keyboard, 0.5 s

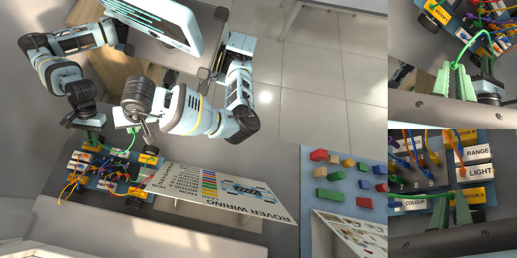R -346 739 250, -6 83 -55, -99 1 12, 12. L -166 603 253, -28 96 1, -92 -27 -28, 12. Base. Camera 1565, 4 92 39, 100 -5 0

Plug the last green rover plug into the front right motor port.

R> a1 f13 x12 L> x12
